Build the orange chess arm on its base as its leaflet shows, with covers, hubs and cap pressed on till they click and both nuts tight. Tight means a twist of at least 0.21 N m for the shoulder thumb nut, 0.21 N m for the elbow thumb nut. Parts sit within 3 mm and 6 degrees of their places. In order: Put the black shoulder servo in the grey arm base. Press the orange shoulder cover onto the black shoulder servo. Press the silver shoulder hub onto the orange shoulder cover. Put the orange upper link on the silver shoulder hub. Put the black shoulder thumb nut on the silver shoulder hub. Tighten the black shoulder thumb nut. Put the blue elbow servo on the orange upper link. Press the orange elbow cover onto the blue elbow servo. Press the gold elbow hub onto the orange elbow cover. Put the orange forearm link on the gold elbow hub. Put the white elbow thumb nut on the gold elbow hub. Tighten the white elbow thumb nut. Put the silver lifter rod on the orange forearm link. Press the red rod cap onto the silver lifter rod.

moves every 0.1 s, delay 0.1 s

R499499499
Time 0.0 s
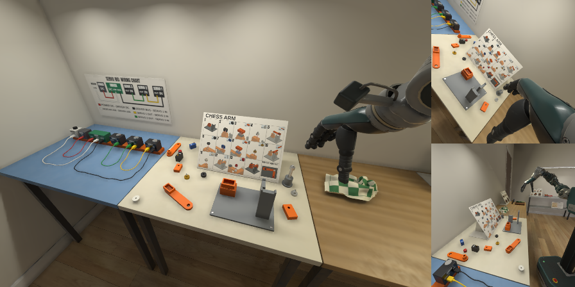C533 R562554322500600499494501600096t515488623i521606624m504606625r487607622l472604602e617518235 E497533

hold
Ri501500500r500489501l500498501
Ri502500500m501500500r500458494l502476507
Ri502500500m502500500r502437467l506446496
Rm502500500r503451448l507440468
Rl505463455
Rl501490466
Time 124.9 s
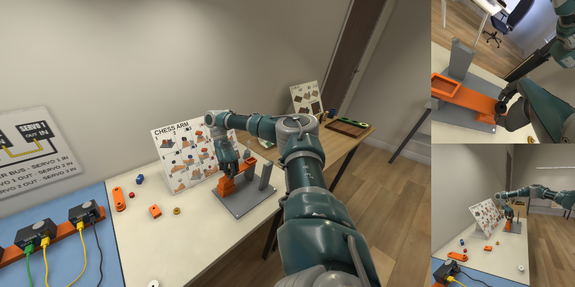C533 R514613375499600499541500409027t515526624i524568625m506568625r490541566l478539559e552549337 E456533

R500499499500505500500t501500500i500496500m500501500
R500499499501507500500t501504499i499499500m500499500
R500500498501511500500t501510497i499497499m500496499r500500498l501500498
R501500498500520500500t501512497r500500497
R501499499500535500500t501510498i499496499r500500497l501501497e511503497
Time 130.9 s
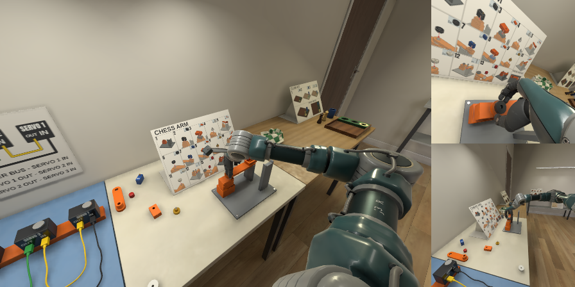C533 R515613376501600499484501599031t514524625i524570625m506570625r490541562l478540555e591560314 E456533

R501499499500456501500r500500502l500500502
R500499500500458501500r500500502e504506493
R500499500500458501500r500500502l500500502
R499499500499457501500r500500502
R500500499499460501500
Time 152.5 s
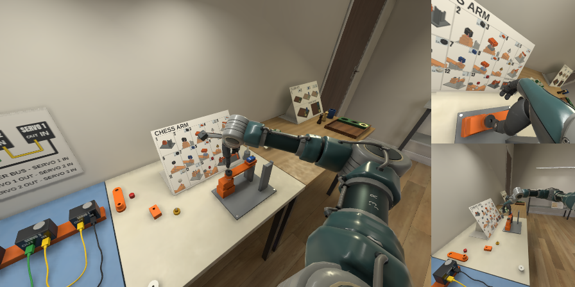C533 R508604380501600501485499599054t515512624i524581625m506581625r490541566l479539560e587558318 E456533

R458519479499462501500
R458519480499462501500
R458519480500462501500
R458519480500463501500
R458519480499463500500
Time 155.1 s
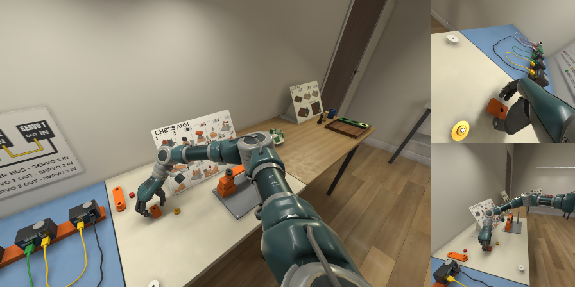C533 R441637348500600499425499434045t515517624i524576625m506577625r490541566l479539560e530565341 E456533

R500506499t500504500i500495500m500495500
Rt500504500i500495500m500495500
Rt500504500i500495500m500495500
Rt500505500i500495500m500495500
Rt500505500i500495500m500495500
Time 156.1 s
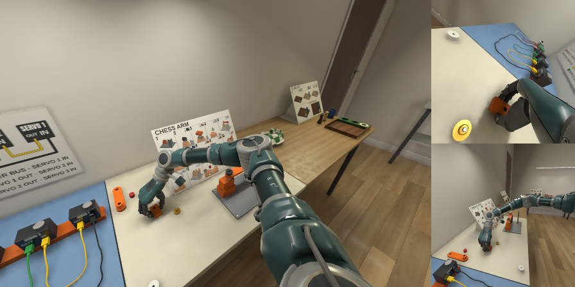C533 R441640349500600499425499434026t515525624i524566626m506567625r491541564l479539558e529566341 E456533

Rt502523493i498487496m499488495r499500497l501500497
R500498498m500488496l500500498
R502490499500502500500m500489496r500500497l500500498
R506481502500505500500
R521476509499512500500r500501497l500501498e529486499
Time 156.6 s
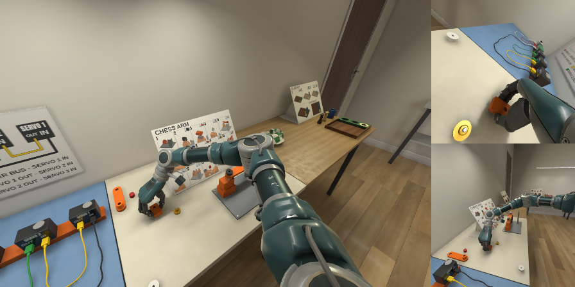C533 R442636349500600499423499437025t515525624i524565625m506566625r490540559l479539554e532564341 E456533

R536474516499518500500e542483497
R548474522498523499500
R553475524498525499500r500501498l500501499
R555475525498526499500
R554474525498526498500
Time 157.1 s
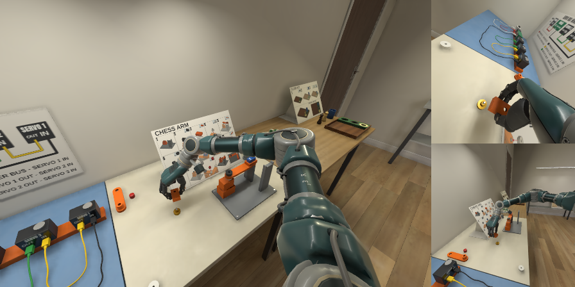C533 R463625359500600497405499468025t515525624i524565625m506566625r490542557l478541552e553559338 E456533

R554475525498526498500
R554475526498525498500
R554475526498525498500
R554475525499525497500
R555475525499525497500
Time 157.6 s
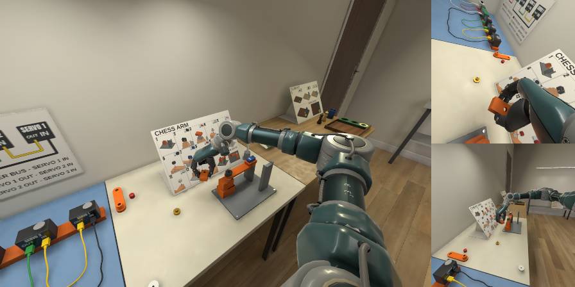C533 R491612373500600493401501514025t515525624i524565625m506566625r490542556l478541551e577557326 E456533

R554475525499526497500
R554475525498526497500
R554475525498525496500e514505487
R554474526499525496500e510505490
R553477525499525496500e507504492
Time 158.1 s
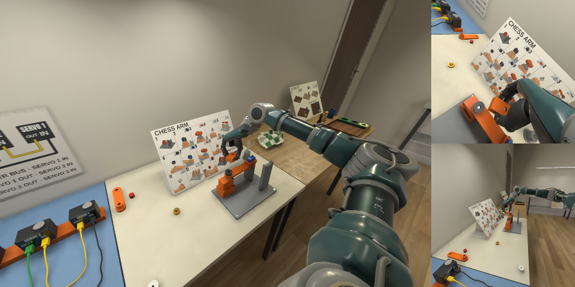C533 R520599387501599489418507557025t515525624i524565625m506566625r490542556l478541551e588557316 E456533

R548489522499524496500e505502494
R540505518499521496500e504502495
R524515511500512497500
R509517503
R501511499501501499500
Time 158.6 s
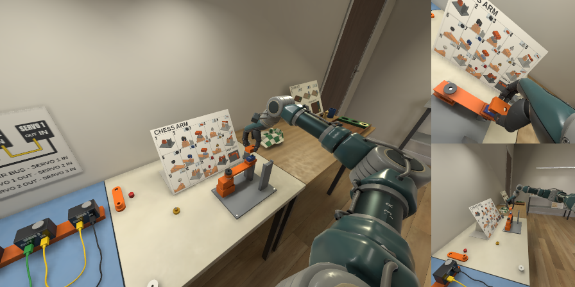C533 R540599397502599487443512581025t515525624i524565625m506566625r490542556l478541551e592558313 E456533

hold
hold
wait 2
R500501498
R500503498500500501500
R500504498
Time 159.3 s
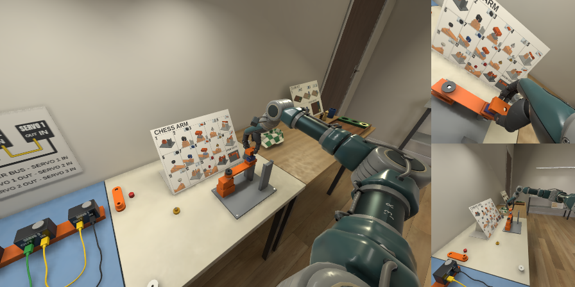C533 R540600397503599487443512581025t515525624i524565625m506566625r490542556l478541551e592559312 E456533

R500505498500500501500
R500505498500501501500
R501505498500501501500
R500504498500500501500
R500505498
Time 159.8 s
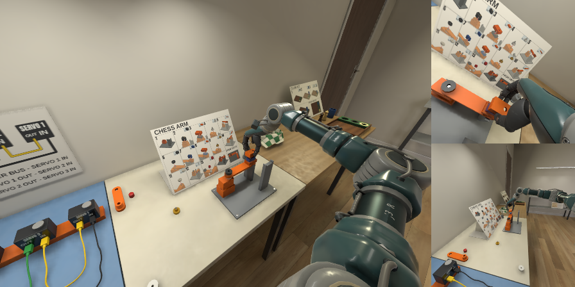C533 R540603397501599487444511582025t515525624i524565625m506566625r490542556l478541551e593559312 E456533

R500503497
R499501495
R499499494
R499499493
hold
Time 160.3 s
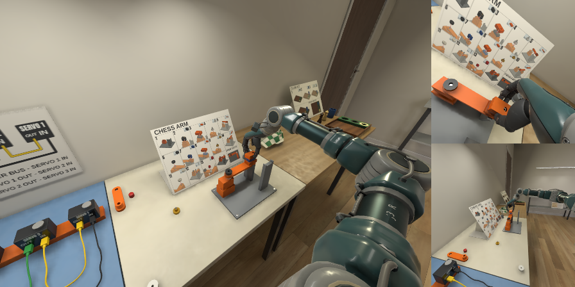C533 R540605395500599487443511582025t515525624i524565625m506566625r490542556l478541551e594559310 E456533

R499500497
R499501498
R500502498501500500500
R500503498504500501500t504523493r499501500l500501499
R500504498508500501500
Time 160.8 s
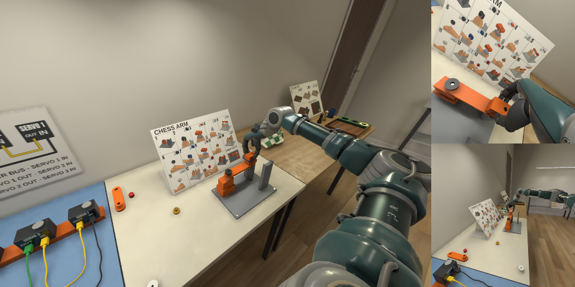C533 R540606395500599487443510582025t515525624i524565625m506566625r490542556l478541551e594559310 E456533

R500502498508500501500
hold
R500500498
hold
hold
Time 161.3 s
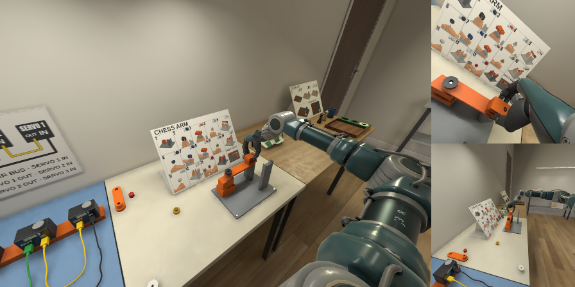C533 R540607395499600496444503582025t516525624i524565625m506566625r489543556l478542551e596559307 E456533

hold
R500502498502500500500
R500506498504500501500
R500510498504500501500
R500511498
R500511498
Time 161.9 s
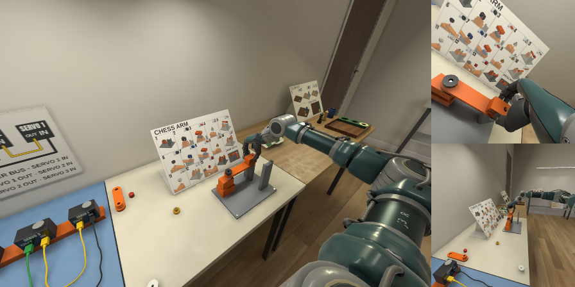C533 R540609395498600501444498583025t516525624i524565625m506565625r489543556l478542551e598560305 E456533

R500510499t502523493
R500505499
R500500499
R500499498499500499500
hold
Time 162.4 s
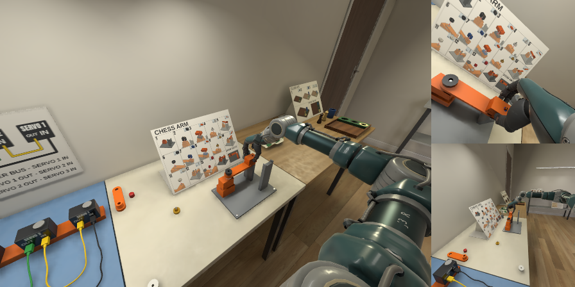C533 R540609395498600500444498583025t516525624i524565625m506566625r489543556l478542551e598560305 E456533

hold
R499499498t501518495i499491497m500492497
Rt500506499i500497499m500497499
R499498499t500499500i500501500m500501500
Rt500499500i500501500m500501500
Rt500498500i500502500m500502500
R499496498t500498500i500502500m500502500
R499488498t500496500i500503500m500503500
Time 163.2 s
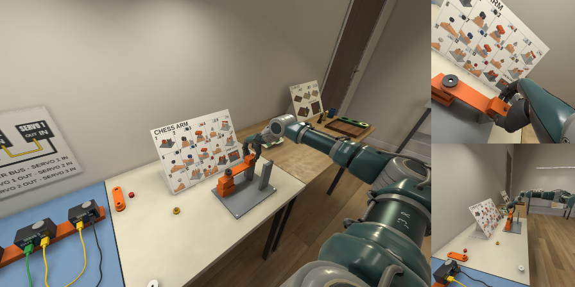C533 R540608395498600500444499583030t516523624i524568625m507568625r489543556l478542551e598559305 E456533

R497481498t500498500i500504500m500504500r500499501l500499501
R485476497500498500500r500498504
R470477496500497501500t500501500r500499504l501498505
R454492494501496501500r500499507l501499503
R445510492501495501500l501499506
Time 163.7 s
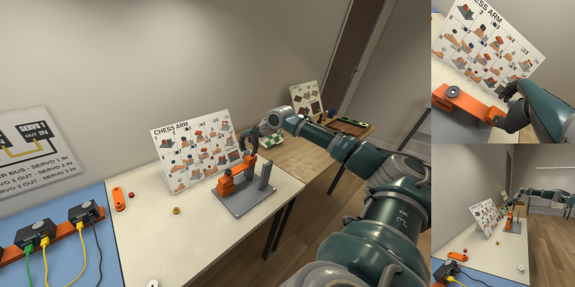C533 R534599394498600500442499581037t515520624i524572625m507572625r490541559l478541553e596559308 E456533

R441521489500495501500r500499505
R442522487500495501500i499500500r500500502l501499504
R443522482501495501500r500500501
R445521476501495501500l500500501
R448520469501495501500
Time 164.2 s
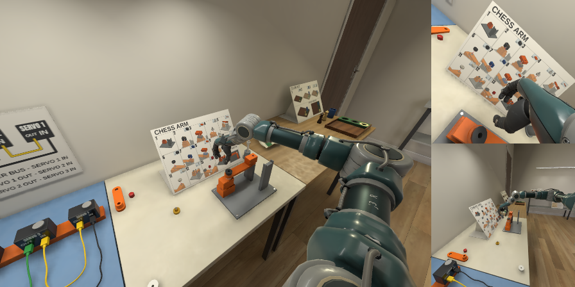C533 R505608389497600501435497576037t516521624i524572625m507572625r490540566l479539559e586558318 E456533

R451520464501494501500
R455519459501494502500e484501513
R458519456501495502500e484500513
R459518454501495501500e480501515
R460518454500495501500
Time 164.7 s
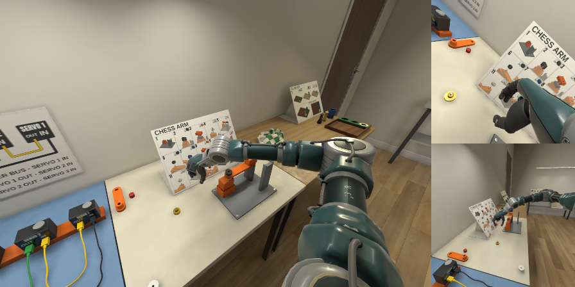C533 R477621368495600502428495569037t516521624i523572625m507572625r490540566l478539560e575559328 E456533

R463518457500495501500
R469518463501496501500
R480518475501497501500
R491517488
R498511496
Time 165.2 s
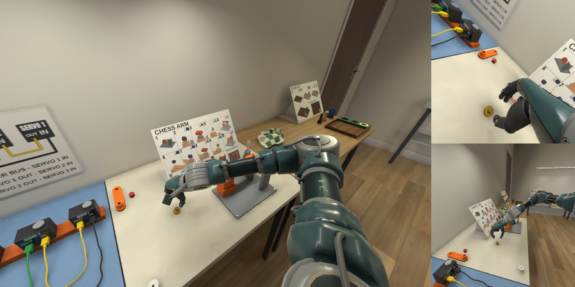C533 R463629351493600503423493564037t516521624i523572625m507572625r490540566l478539560e565562333 E456533

hold
R500499499500499500500
hold
R500499499
hold
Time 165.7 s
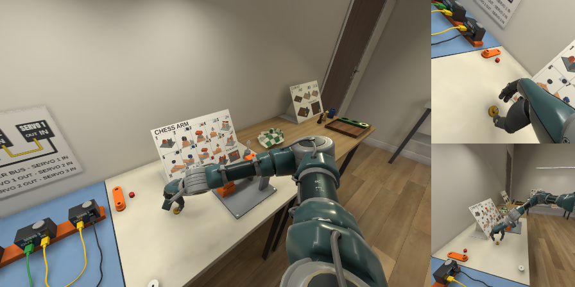C533 R462632350493600503422493563037t516521624i523572625m507572625r490540566l478539560e564563333 E456533

hold
R500504498t499505500i500495500m500495500
R500509498
R500513499t500505500i500495500m500495500
R500513499t500504500i500495500m500495500
R500510499t500504500i500495500m500495500
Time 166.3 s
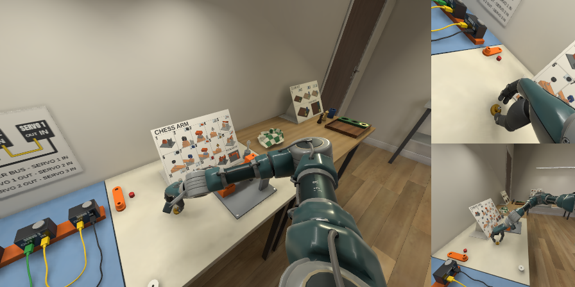C533 R462636350493600502422493563026t515526624i523567625m507567625r490540566l478539560e564564333 E456533

R500505498t500504500i500495500m500495500
R500502498t500504500i500495500m500495500
Rt500504500i500495500m500495500
Rt500505500i500495500m499500500
Rt500505500i500495500
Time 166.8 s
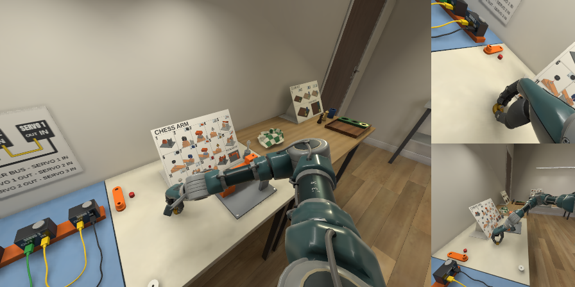C533 R462638350493600503422493563013t515532625i523558626m506561626r490540566l478539560e563565334 E456533

Rt500506500i500495500
Rt500507500i500499500m501500500
Rt500503499i500497499m501499500
Rt501508497i499495498m500496499r500500499l501500499
Rt502509496i499493497m500495498r500500497l501500497
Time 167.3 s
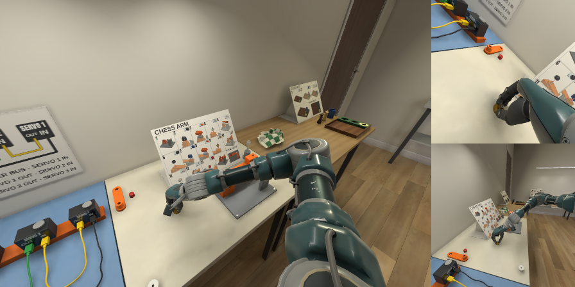C533 R462638350493600502422493563009t514535625i524556626m507561625r490540566l478539560e563565334 E456533

Rt502512496i498493498m500495498
Rt502512496i498493498r500500497l500500497
Rt502513496m499496498r500500497
Rt502515495i499492497m499495498l501501498
Rt502516495r500500497l501501498
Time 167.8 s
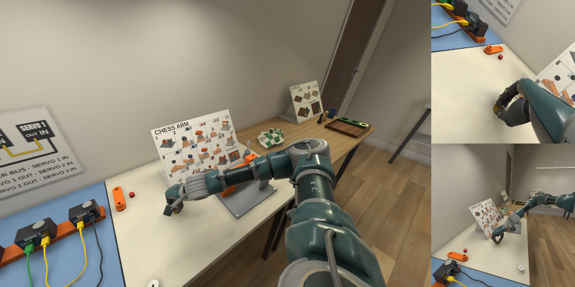C533 R462638350493600503422493563005t514536624i524554626m506559624r490540561l479539555e563565334 E456533

hold
Ri497492497m500495498r500501497l500500498
hold
R500499499
R501492500t504515495m500494497r500501498l500501499
R503482502500499499500e507491498
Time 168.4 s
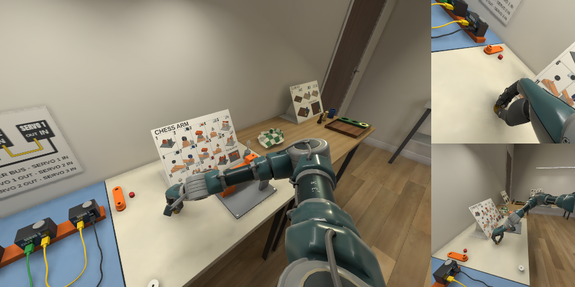C533 R462638350493600502422493563004t513537624i524554625m506559625r490541558l479540552e563565334 E456533

R509470510500497499500e513485495
R518464520500494498500r500502499l500501499
R529468532500492497500
R536475540499491496500
R539480545499491496500
